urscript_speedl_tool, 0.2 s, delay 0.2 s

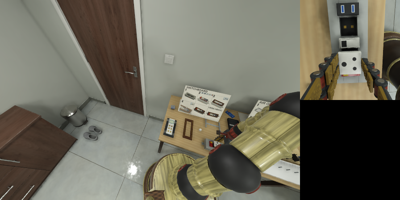R 561 866 247, 0 100 0, -33 0 -94, 44. Base. Camera 1742, 0 77 64, 100 0 0

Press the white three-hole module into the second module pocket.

speedl(in_tool([0.004, 0.000, 0.009, -0.01, 0.00, 0.04]), a=5)
rq_move(192)
set_base([0.000, 0.000, 0.00])
